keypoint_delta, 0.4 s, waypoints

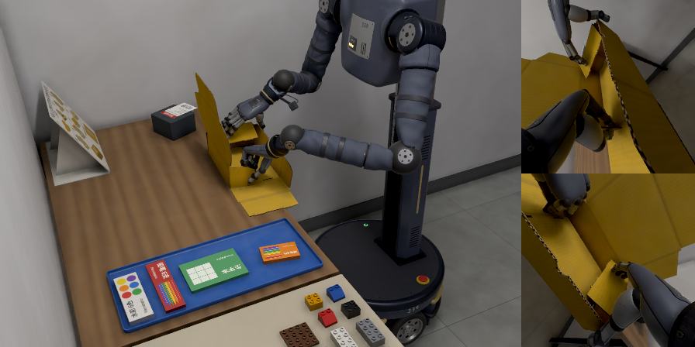R -97 869 1697, -32 93 17, -81 -17 -56, 96, tips 15 -22 117, 21 116 118, 4 117 119, -12 117 116, -28 114 95. L -79 908 1475, -48 86 -18, 49 9 -86, 0, tips 8 -31 122, 19 -40 121, 6 -45 62, -11 -43 56, -22 -42 51. Base. Camera 1733, -3 52 85, 100 5 0

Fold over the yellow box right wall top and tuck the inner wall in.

R483508476511492514497499535t500500500i500501500m500499500r500500500l500500500 L499513499504502502504502503t511468486i506527480m500500500r500500500l500500500 B500500500
